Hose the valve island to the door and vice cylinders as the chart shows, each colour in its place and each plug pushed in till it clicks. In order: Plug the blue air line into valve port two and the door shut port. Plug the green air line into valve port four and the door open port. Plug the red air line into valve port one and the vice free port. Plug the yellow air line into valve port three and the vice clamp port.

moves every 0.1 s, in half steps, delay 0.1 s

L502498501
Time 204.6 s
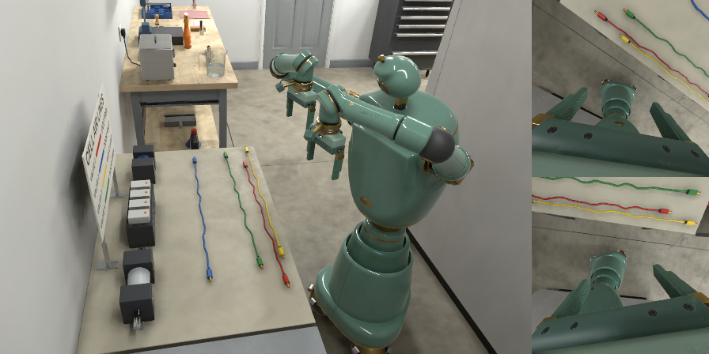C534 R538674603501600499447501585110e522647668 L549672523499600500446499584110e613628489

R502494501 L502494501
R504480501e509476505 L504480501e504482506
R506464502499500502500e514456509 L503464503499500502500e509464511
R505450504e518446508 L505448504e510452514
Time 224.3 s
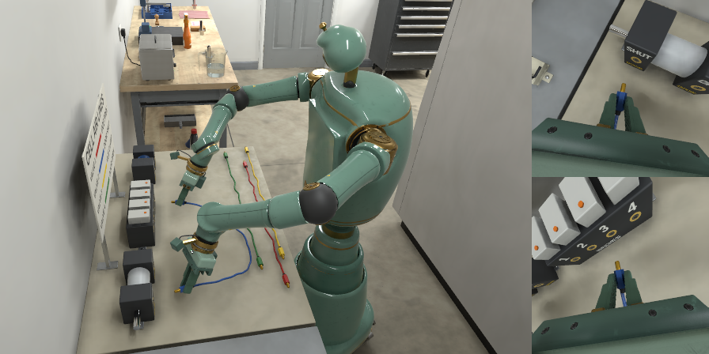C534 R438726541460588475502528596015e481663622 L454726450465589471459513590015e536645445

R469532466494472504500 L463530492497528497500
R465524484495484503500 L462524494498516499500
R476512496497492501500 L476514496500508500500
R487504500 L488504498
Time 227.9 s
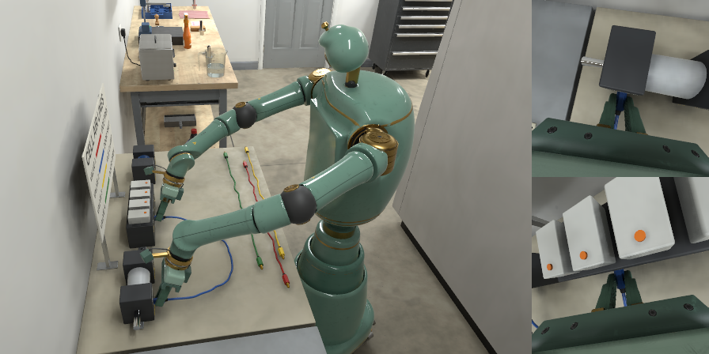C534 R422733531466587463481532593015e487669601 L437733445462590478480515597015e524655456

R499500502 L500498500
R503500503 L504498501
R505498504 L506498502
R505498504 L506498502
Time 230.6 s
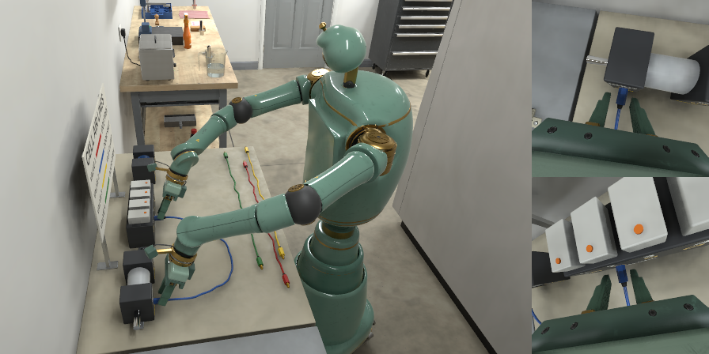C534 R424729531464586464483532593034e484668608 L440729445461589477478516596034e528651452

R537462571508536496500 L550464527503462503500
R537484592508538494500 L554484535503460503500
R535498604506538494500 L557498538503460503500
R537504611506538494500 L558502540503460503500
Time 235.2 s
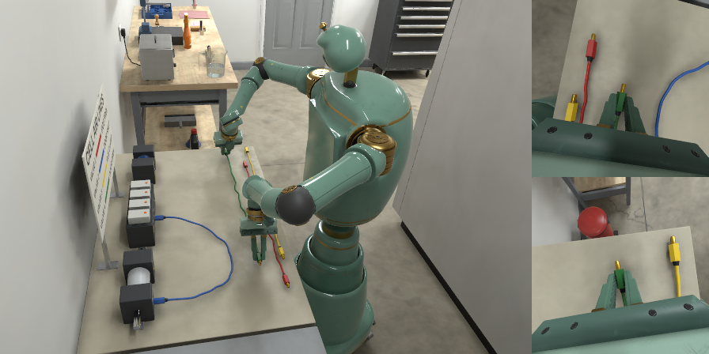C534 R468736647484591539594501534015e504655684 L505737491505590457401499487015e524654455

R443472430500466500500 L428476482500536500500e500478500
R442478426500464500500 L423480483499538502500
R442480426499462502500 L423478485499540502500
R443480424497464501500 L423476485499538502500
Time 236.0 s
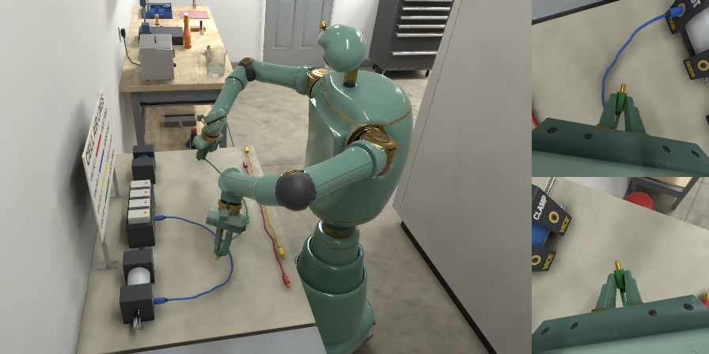C534 R445726618468591527565501576015e489651665 L474726484482590461408499540015e524644456

R474492413499464502500 L449490489499538502500
R484498408499462502500 L458498492499538502500
R490504404498462499500 L465502492501538503500
R492504404498464499500e483516444 L466504493500538500500
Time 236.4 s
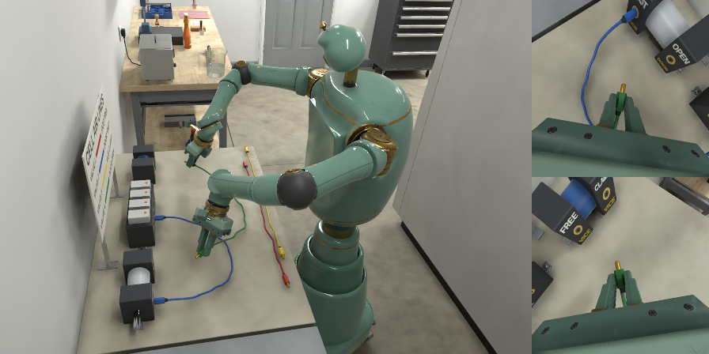C534 R439725600461591517543501590015e484650653 L462724482472590467423499564015e524643456

R492504404500464500500 L466502493500538500500
R491502406499464502500 L468500496500536500500
R489502406497464501500 L468500496501538503500
R487502405498464499500 L468502494502538501500
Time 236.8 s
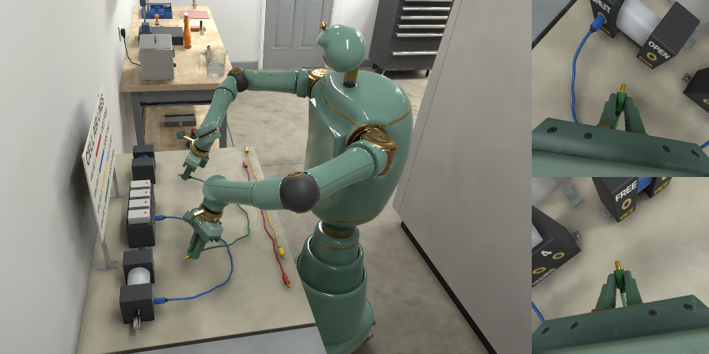C534 R437726580458591507518501598015e481653641 L454725481464590476443499582015e526644454

R484504408500464500500 L468508494500538500500
R477518431499464502500 L464522494500538500500
R468532458497466501500 L461532496499534502500
R465532480497476501500 L461530496499524502500
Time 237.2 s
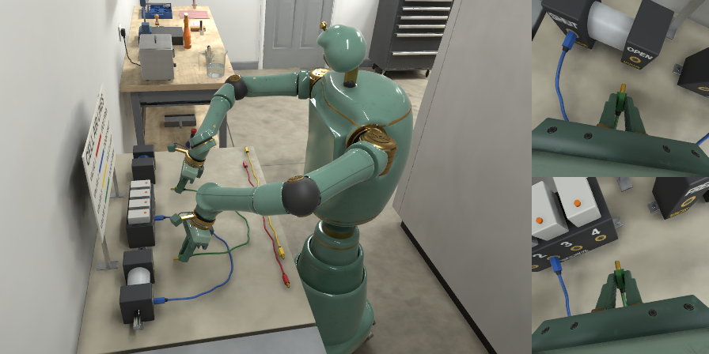C534 R433727562458591496492501600015e480655628 L447728480459590487467499595015e526646454

R467522491500486500500 L467522497500514500500
R478510497 L480510497
R487502500 L490502499
R496498501
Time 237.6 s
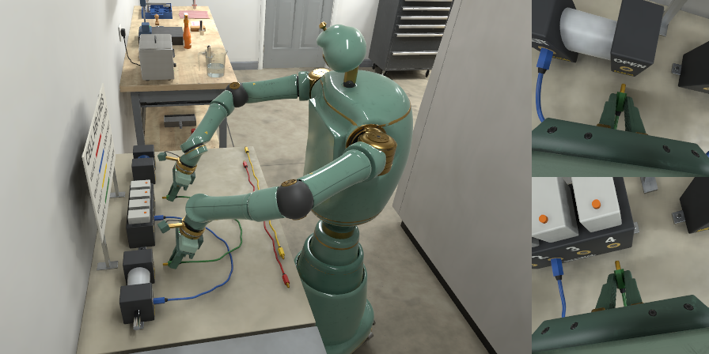C534 R426733559459591490480501598015e480660624 L440733479458590492479499598015e523651457

L500498500
hold
hold
R492500499 L492500497
R484500499 L484500497
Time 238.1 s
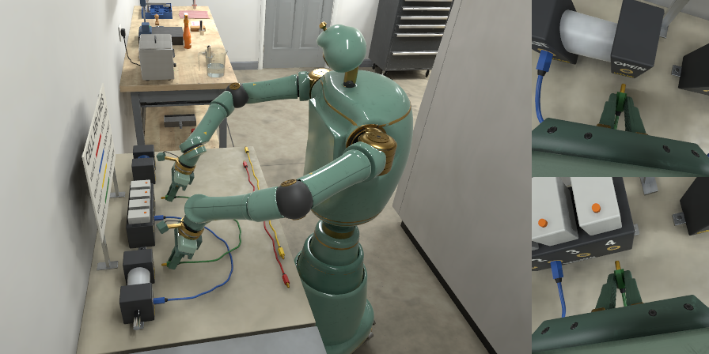C534 R426733559459591490480501598015e481660624 L440733479458590492479499598015e523651457

R480500496 L480500497
R480498496 L480498496
R482498496 L482498496
R484498497 L486498497
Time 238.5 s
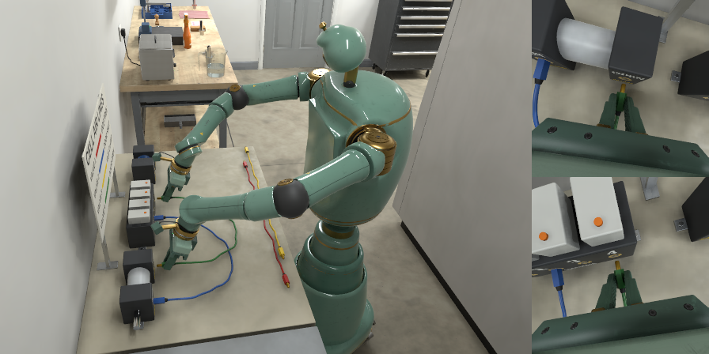C534 R422733558459591490480501598015e481661621 L436733478458590492479499598015e521652459

R488500498 L488498498
R492498497 L492498499
R496500501
L496498499
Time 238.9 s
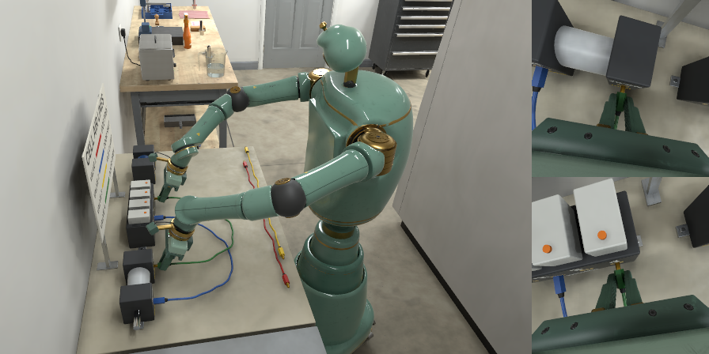C534 R419733558459591490480501598015e481662618 L433733478458591492479499598015e520653461

R497500501499500502500
L498498499
hold
R497498501 L498498499
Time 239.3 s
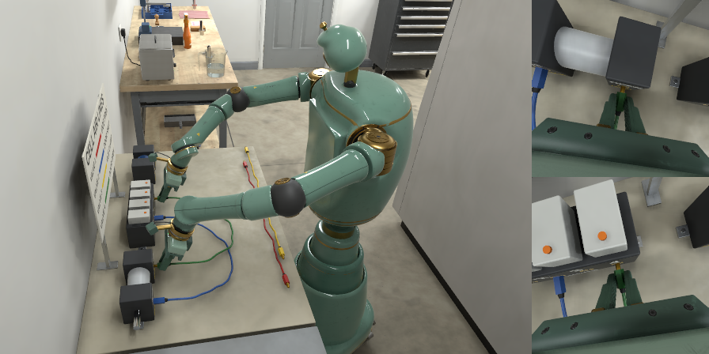C534 R419733558459591490480501598015e481662618 L433733477458591492479499598015e520653461

R490498499 L492498497
R482498498 L484498497
R480500497 L480498496
R480500497 L480498496
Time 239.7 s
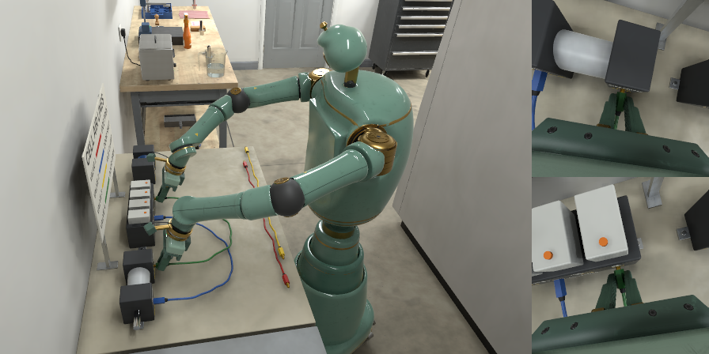C534 R418733557460591490480502598015e481662616 L432733477459591492479499598015e519654462

R478500497 L478498495
R476500496 L478500495
hold
hold
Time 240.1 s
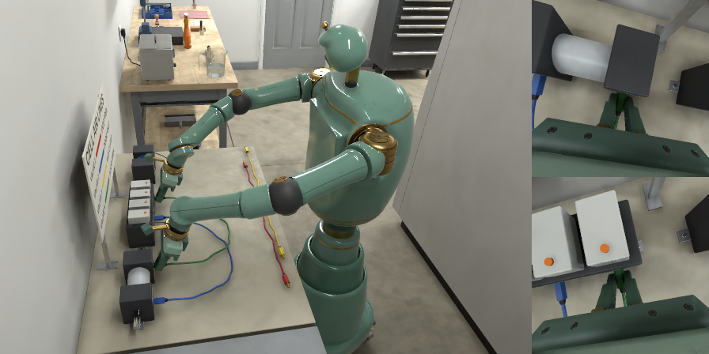C534 R417733557460591491480501598015e482663614 L430733477459591492479499598015e518655464

hold
R490500499 L492498497
R497500501 L498500499
R504500501 L504500501
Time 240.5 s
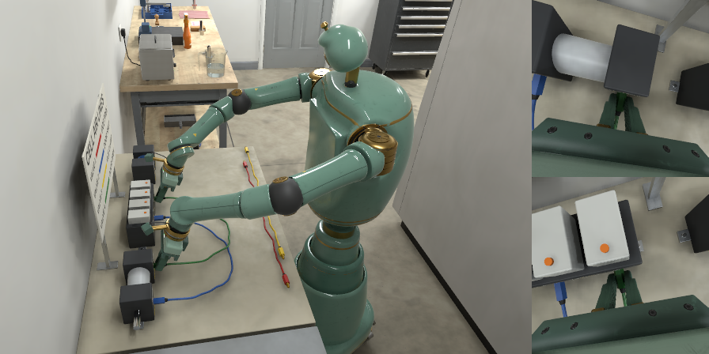C534 R417733557460591491480501598015e482663614 L430733477459591492479499598015e518655464

R506500502 L506498500
R506500502 L506498500
hold
L506498500500500500500
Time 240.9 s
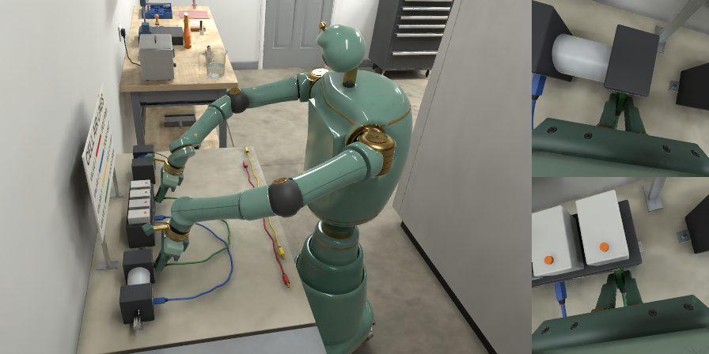C534 R417733557458590490479502598015e481662616 L430733477458590492480499598015e519654463

hold
R502498501500500500500 L502498501
hold
hold
hold
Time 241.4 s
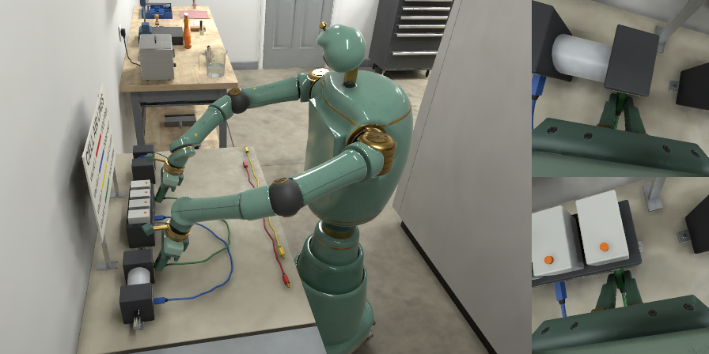C534 R417733557458590490479502598015e482662616 L430733477458590492480499598015e519654463

R504498501500500500518 L504498501500500500519
hold
hold
hold
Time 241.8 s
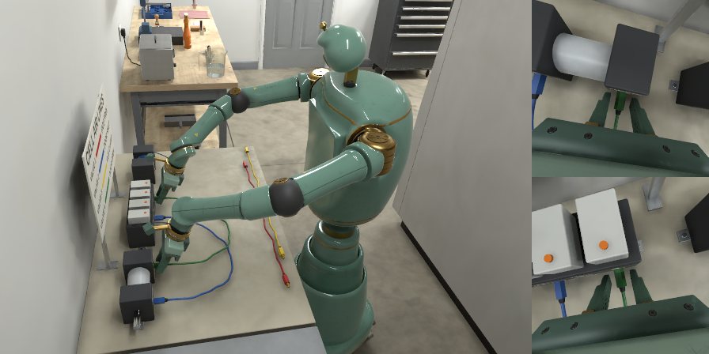C534 R417733557458590490479502598033e481662617 L431733477458590492480499598034e519654463

R500498500 L502498501
R508486501 L508486503
R518472504501502498500 L516470503500498500500
R530456516501514498500 L533456503500486500500
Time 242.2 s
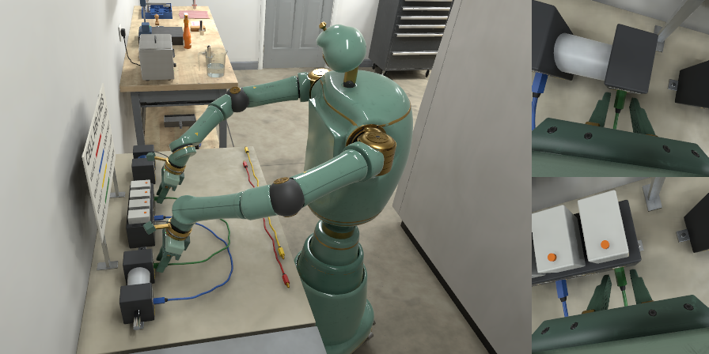C534 R418731557458590490479502598033e481661617 L432731477458590492479499598034e519653462

R544448527500528500500 L550452502500472500500
R553460543500536500500 L563462500500464500500
R559482558500538500500 L575484497500462500500
R560498566501538498500 L577498496501462498500
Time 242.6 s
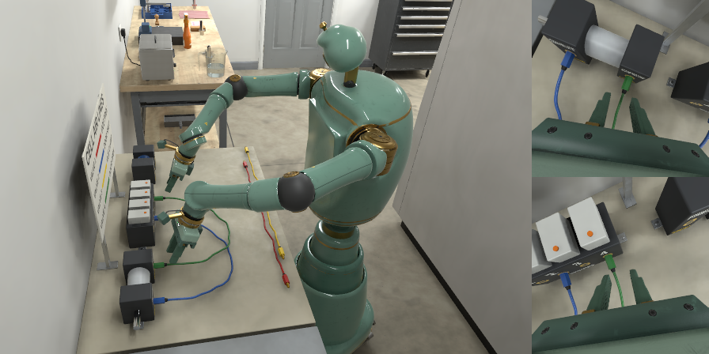C534 R427723564457590498499502600033e480653625 L442723477459590484461498592034e523645456

R559504568501538498500 L577502496501462498500
R559504568501538498500 L577502496501460498500
R563504570501540498500 L582504496500460500500
R563502570501538498500 L582502496500462500500
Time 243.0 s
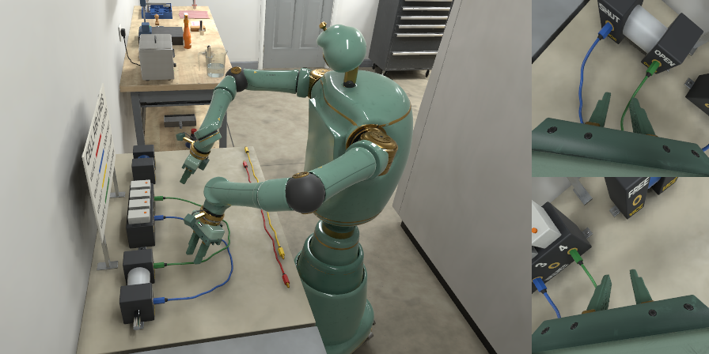C534 R439723577459591509526502597033e480650636 L458724476465590474437498578034e528642451

R563500570503538499500 L582502496501462498500
R565498570503538499500e510498546 L581502497499460497500
R568498569500538500500 L581502497499460497500
R566502568500538500500 L581502497501462498500
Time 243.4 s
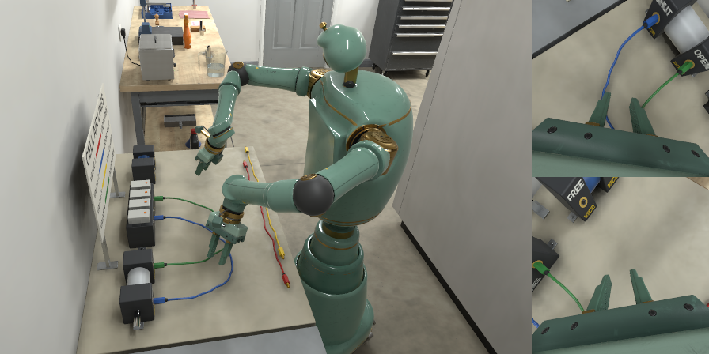C534 R452723591463591520550502587033e482648646 L475724475474590466419498558034e533641448

R566504568501540498500 L583502496500462500500
R566504566501540498500 L583502496500460500500
R569502565501538498500 L585504497501460498500
R568504567503538499500 L587504497499460497500
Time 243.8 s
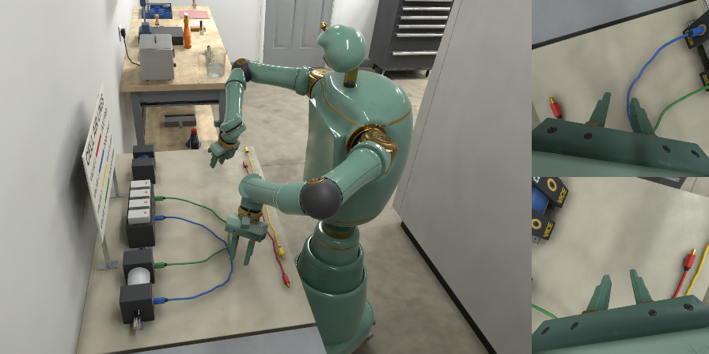C534 R465724605469591528572502570033e485648656 L492724474483590460406497533034e537641445

R566506566503538499500 L587502499499462497500
R565506566501540498500 L587502499501462498500
R563504565501538498500 L582502500501462498500
R563510563501538498500 L580508499501460498500
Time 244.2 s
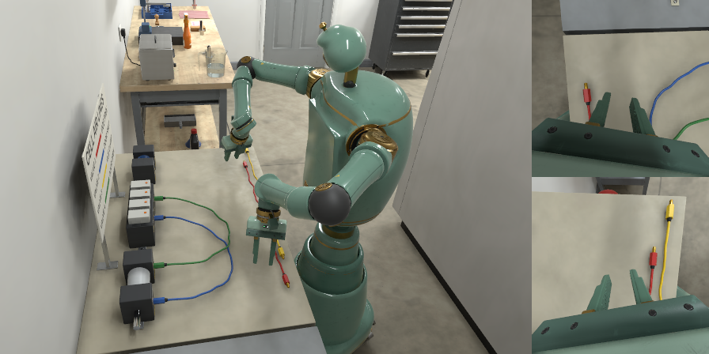C534 R478724618478591536588502548033e490649665 L510725474495591458400498507034e541642442

R560518560503538499500 L578514501498462499500
R549524548503532499500 L565522501498468499500
R537524534500524500500 L547526503501476498500
R522516518500514500500 L527518503501486498500
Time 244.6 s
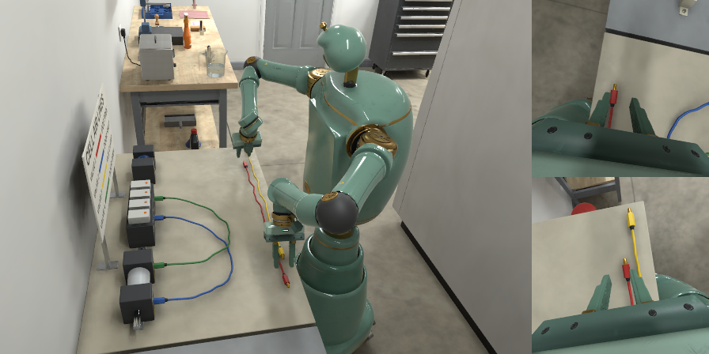C534 R489728629488591540597501526033e496652674 L525728474506590457402498482034e545646439

R508508507 L510506501
hold
L500500500
hold
hold
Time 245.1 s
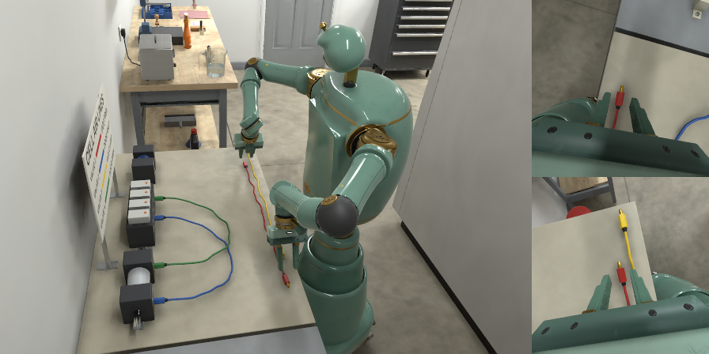C534 R491730631490591541598501521033e497654676 L527730475508590458402499478034e546648439

R500498500
L500500500
R500498500
L500500500
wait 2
R499508502500500500491 L501508498
R499516502500498500500 L499518497500498500500
R501528503 L499528497
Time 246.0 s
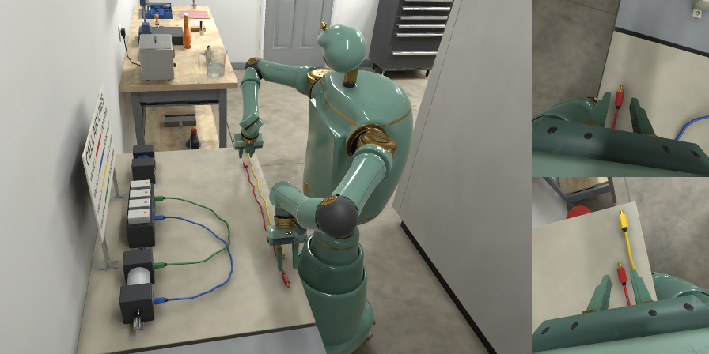C534 R490730631490591541598501521031e497654676 L527731474508590458402499479034e546648439

R499536502500498500500 L499536497
R499540502 L499542497
R499540502 L501542498
R499530502 L501530498
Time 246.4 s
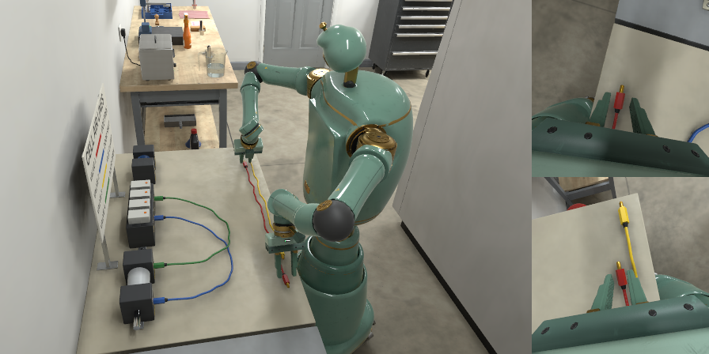C534 R490737631490591541597501523024e497658675 L527738474509590458403499477034e544653440

R502518501 L502518501
R502506501
hold
R500500500
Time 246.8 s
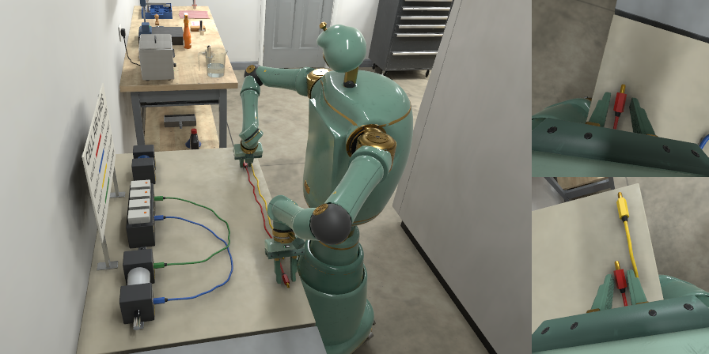C534 R490742631489591541597501523024e497660674 L527742474508590458403499478034e544655440

R500500500500500500476 L500502500502500501466
hold
hold
L502502501
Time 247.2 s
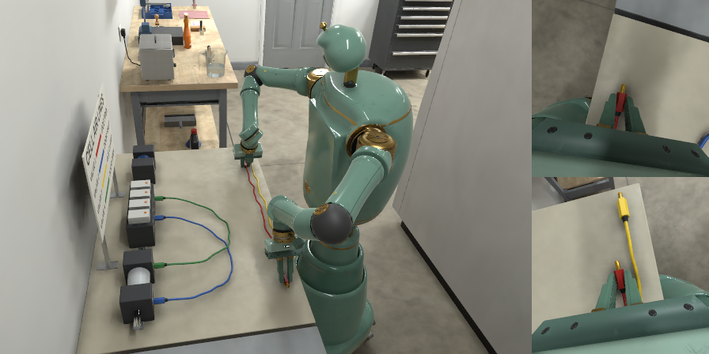C534 R490742631489591541597501523015e497660674 L527742474508591458403499478015e544655440

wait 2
R498482499500492500500 L500484500500508500500
R492464497500482500500 L493468502500518500500
R475456492500472500500 L468458506500528500500
R456460487500464500500 L443460513500536500500
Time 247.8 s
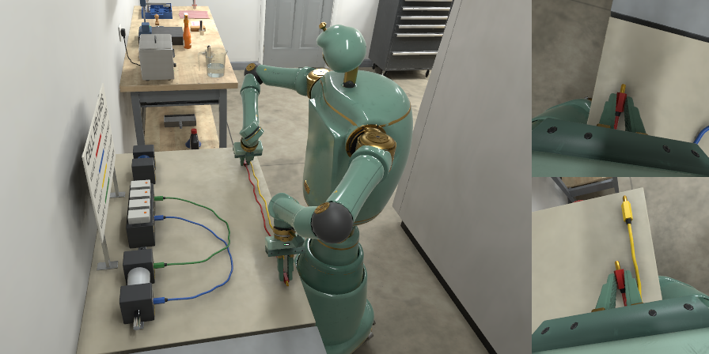C534 R489738631487591540596501529015e497658675 L526739474506591458401498484015e544653440

R433466480500462500500 L417468521500540500500
R419474477500460500500 L403476527500540500500
R413480475500460500500 L398478527500540500500
R413482477499460502500 L397478525499542502500
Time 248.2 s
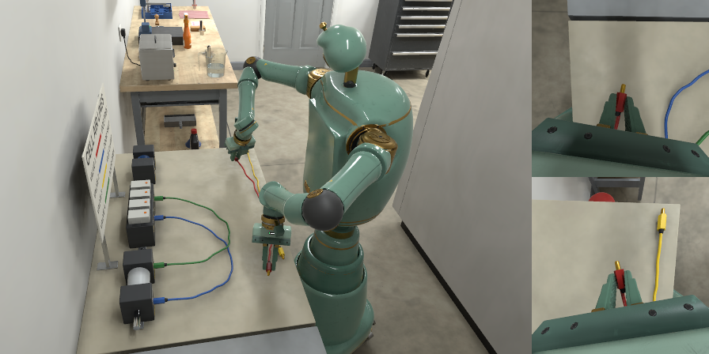C534 R477732628477591535585501553015e495651674 L510733478495590458401499510015e537647444

R414480473499460502500 L398480523499542502500
R418480473499460502500 L399480523499540502500
R418480473499462502500 L399478523502540501500
R417480472499462502500 L400476528502542501500
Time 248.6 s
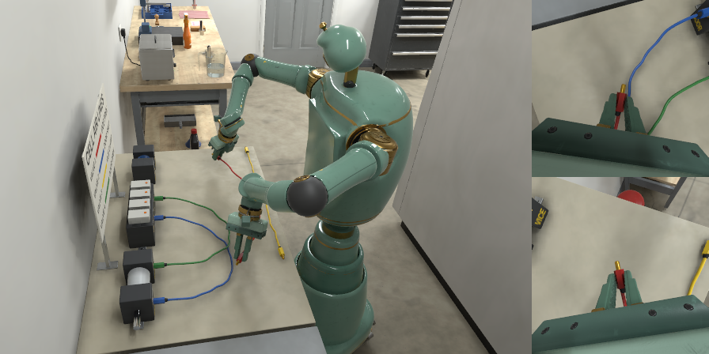C534 R460728622468591527566501575015e493648671 L488729483483590461408499539015e529643451

R421484472500460500500 L404480535501542503500
R427488472498460499500 L409488546499540502500
R439496469497460501500 L416496563499540502500
R447502470499460502500 L424502576502540501500
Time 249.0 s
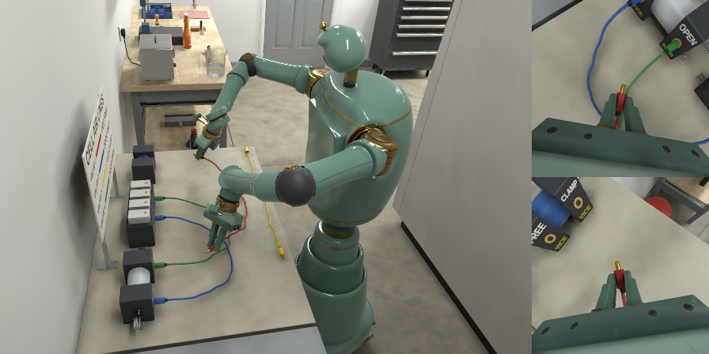C534 R443725617462591517543501590015e491646667 L468725490472590468423499564015e522641458

R452504467499460502500 L429502580502542501500
R452504467500462500500 L431504580501542503500
R454506468500462500500 L429504582501542503500
R453508470499460502500 L430508578500540500500
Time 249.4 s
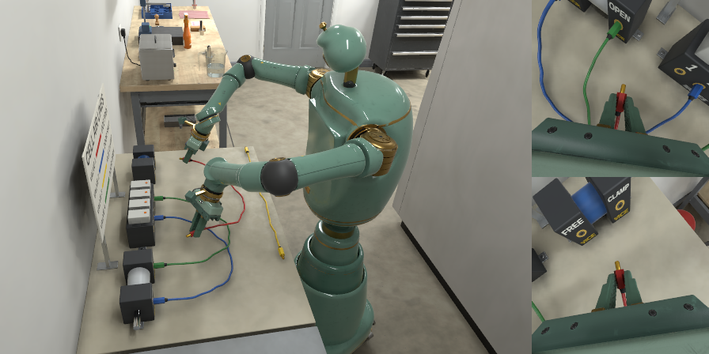C534 R432725610458591506516501599015e488648663 L452725506464590477445499584015e514644470

R453518476497460501500 L437518557500540500500
R454528478498462499500 L441530537501540503500
R461530485500474500500 L452532511501530503500
R466524487500484500500 L463528498501518503500
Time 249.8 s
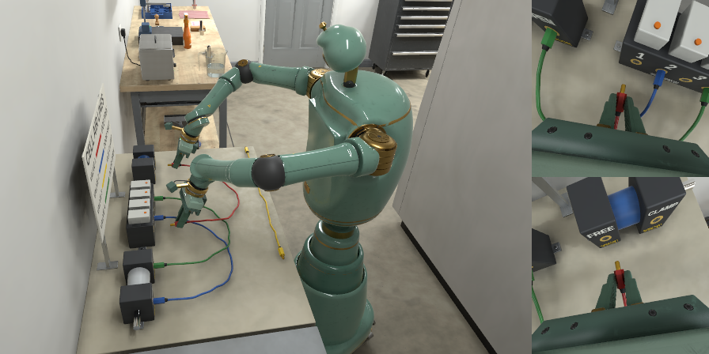C534 R422729605459591493487502599015e486651659 L437729519459590489471499596015e509649480

R477512492499492502500 L477518494
R488504498 L488508498500502500500
hold
L501498498
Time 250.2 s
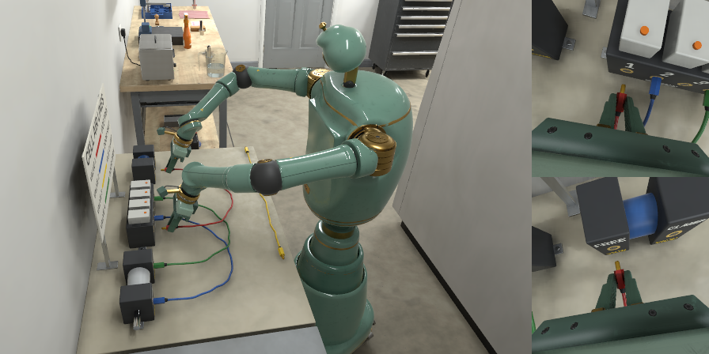C534 R417733603459590490480501598015e485654655 L431733519458590493480498598015e508654483

hold
hold
hold
R491498497 L492498499
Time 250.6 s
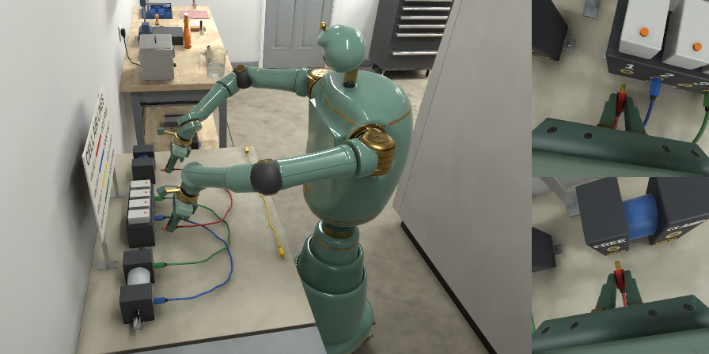C534 R417733603458590490480501598015e485654655 L431733519458590492480499598015e508654483

R481500494 L484498497
R479500493 L478500495
R480500496 L478500495
R484498497500500500500 L482498498
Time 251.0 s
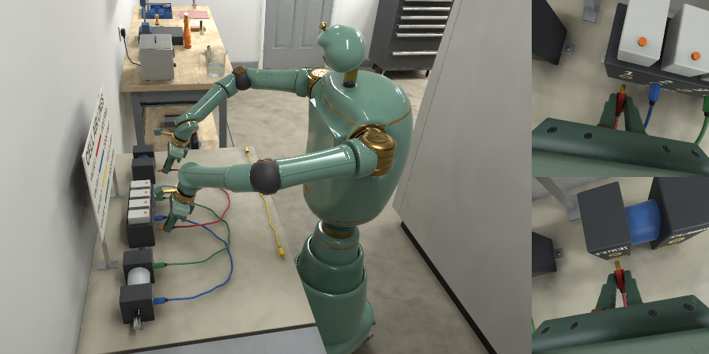C534 R413733602459591490480502598015e484655652 L428733518458590492479499598015e507655485

R488498498 L486498497
R490498499 L488498498
R490498499 L490498499
hold
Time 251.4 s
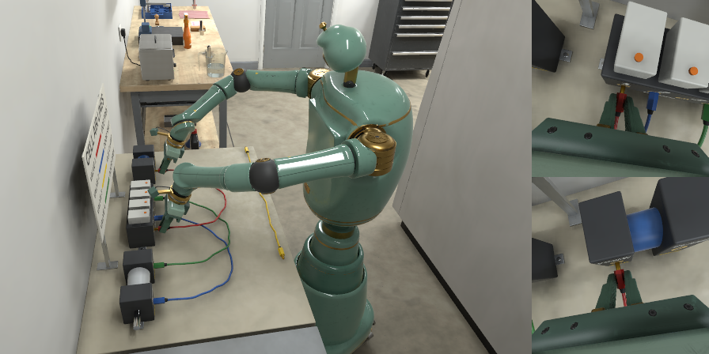C534 R410733602459591490480502598015e483656649 L425733518458590492480499598015e507656488

hold
hold
R490500499 L490500499
R482498496 L482500498
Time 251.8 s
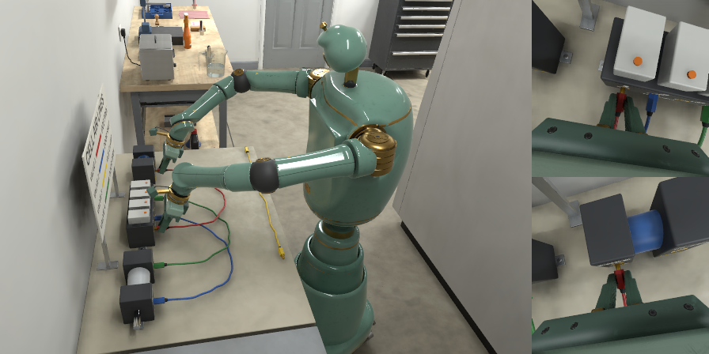C534 R410733601459591490480502598015e483656649 L424733517458590492479499598015e507656489

R477498494 L478500497
R478498495 L480502497
R477500494 L478502497
R478500495 L478500497
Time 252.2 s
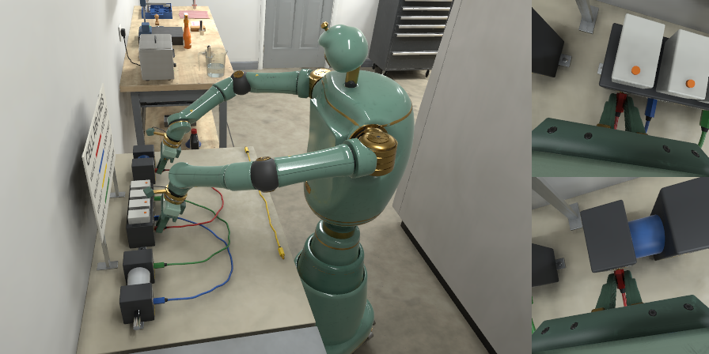C534 R408733601460591490480502598015e482657646 L422733517459591492479499598015e506658492

R482500496
hold
hold
R491500497 L492500499
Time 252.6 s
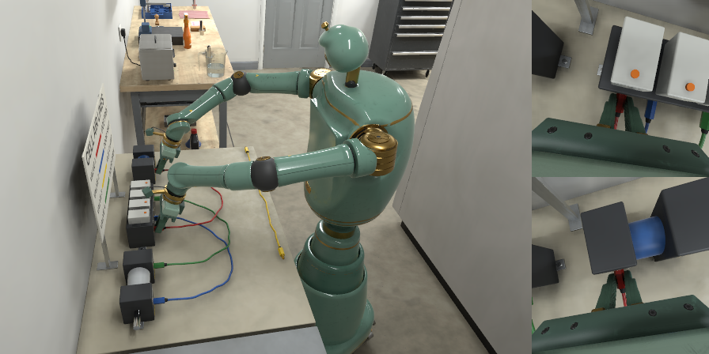C534 R407733601460591491480501598015e482657645 L422733517459591492479499598015e506659493

R498500499 L500500500
R503500499 L504498501
R506500500 L508498503
hold
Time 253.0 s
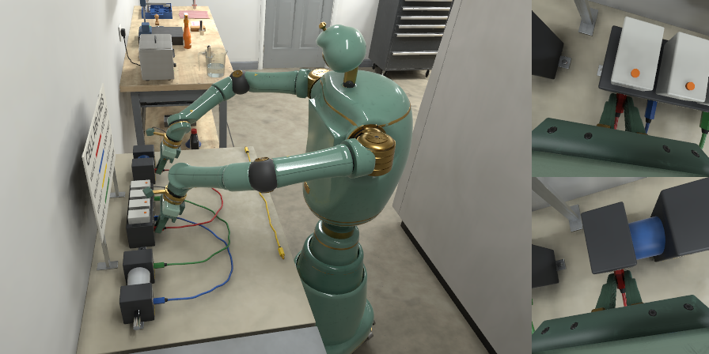C534 R407733601459591490480501598015e482657647 L422733517458590492479499598015e506657491

hold
L502496501500500500500
hold
hold
